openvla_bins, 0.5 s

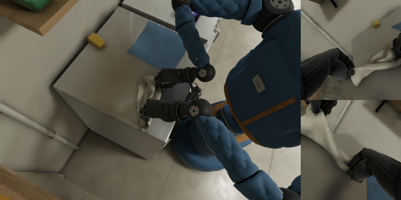R 52 -65 843, -32 32 89, -92 -34 -20, 0, tips 19 44 120, 25 61 125, 6 56 123, -13 54 121. L 3 51 697, -24 35 91, 94 32 12, 0, tips 17 -44 121, 25 -60 125, 6 -58 125, -13 -52 121. Camera 1618, 9 -39 -92

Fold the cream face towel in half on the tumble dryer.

126 98 88 127 133 136 0 128 129 128 128 128 128 128 128 128 128 127 128 103 107 112 133 116 143 0 128 128 128 128 128 128 128 128 128 128 128 128
